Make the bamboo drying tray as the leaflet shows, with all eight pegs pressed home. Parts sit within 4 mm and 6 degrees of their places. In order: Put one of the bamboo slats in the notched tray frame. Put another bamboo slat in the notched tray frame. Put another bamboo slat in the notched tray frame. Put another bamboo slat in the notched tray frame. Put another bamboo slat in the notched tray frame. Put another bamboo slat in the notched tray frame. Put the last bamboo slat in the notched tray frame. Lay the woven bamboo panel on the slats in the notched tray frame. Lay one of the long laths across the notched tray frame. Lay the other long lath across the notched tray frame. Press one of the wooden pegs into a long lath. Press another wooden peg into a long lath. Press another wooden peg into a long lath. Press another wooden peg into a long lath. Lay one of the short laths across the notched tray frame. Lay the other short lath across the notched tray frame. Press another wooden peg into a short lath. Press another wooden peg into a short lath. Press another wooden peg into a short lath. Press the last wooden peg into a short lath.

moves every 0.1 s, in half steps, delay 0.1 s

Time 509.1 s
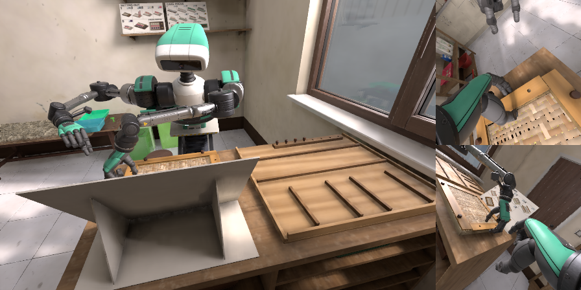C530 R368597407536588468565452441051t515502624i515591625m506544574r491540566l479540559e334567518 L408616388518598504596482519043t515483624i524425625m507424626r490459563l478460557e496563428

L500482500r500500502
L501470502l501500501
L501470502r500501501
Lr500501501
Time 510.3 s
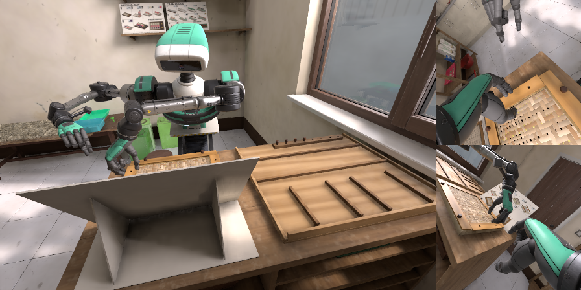C530 R368597407536588468565452441051t515502624i515591625m506544574r491540566l479540559e334567518 L414605389517599504597483519033t515478624i524429625m507430626r490460566l479460559e502558428

L611498525500500506500t500496500i500504500e629500505
L613500525500500504500t500496499i499502500m499503499e625502518
L613498525500502504500t501488497i499505499m499506498r500500498l500500498e618506527
L611498525500502504500t500498500i500501500m500501500r500500499l500501500e613512535
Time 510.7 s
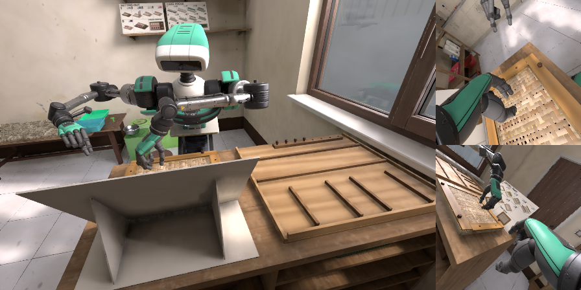C530 R368597407536588468565452441051t515502624i515591625m506544574r491540566l479540559e334567518 L437605394512599502597488520024t515473624i523434625m506434625r490460566l479460559e528557429

L611502525502500506500t500494499i500503499m500502499r500500499l500500499e607516544
L612500523502500506500t499505502i500498501m500497501r500500501l500500501e602518552
L612500523500502504500t500504501l500500501e597516561
L611502525500502504500e592516569
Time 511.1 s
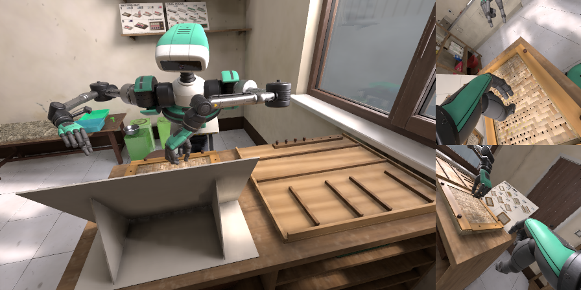C530 R368597407536588468565452441051t515502624i515591625m506544574r491540566l479540559e334567518 L460605399507600502598492519019t515470624i523435625m506435625r490460565l479461559e552560438

L610500524500500504500
L610500524500500504500
L611502525500500506500
L613500525
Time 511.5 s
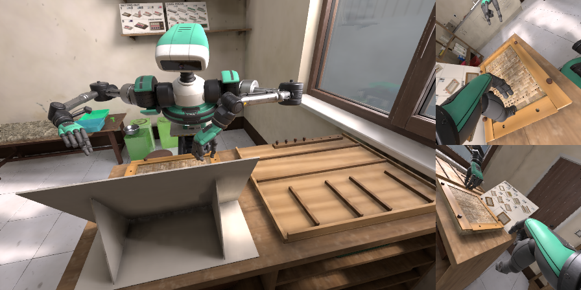C530 R368597407536588468565452441051t515502624i515591625m506544574r491540566l479540559e334567518 L483605404503600500598497519024t515473624i523434626m506434625r490460566l478461559e570564454

L613500527501500504500
L609498532
L610500539501498502500
L607500544
